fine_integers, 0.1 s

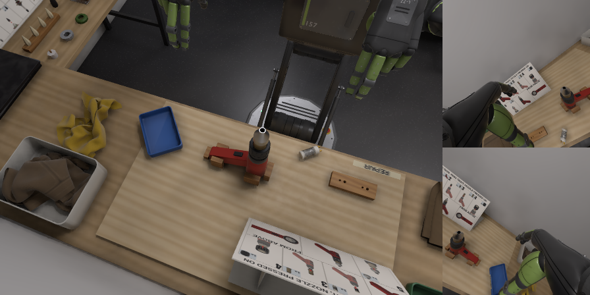R 426 -264 510, 0 0 -100, 100 0 0, 96, tips 15 -12 123, 24 105 124, 6 106 125, -10 40 66, -21 39 60. L 419 77 501, 0 0 -100, -100 0 0, 96, tips 15 12 123, 24 -105 124, 6 -106 125, -10 -40 69, -22 -38 66. Camera 857 -14 962, -38 -19 -91, -36 93 -4
42574,-26358,51049,-22220,-22184,-1,9600,1504,-1230,12298,2395,10535,12436,587,10615,12531,-1007,3980,6633,-2117,3891,5969,41940,7694,50121,22223,-22192,-34,9600,1507,1219,12301,2390,-10535,12436,590,-10615,12531,-1046,-3985,6909,-2157,-3776,6552

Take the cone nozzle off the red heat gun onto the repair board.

42562,-26356,51060,-22228,-22194,-2,9600,1493,-1193,12310,2357,10552,12429,544,10617,12531,-1013,3960,6597,-2082,3864,5914,41949,7698,50125,22219,-22194,-13,9600,1504,1196,12309,2402,-10541,12434,598,-10617,12530,-946,-3985,6709,-2157,-3876,6152
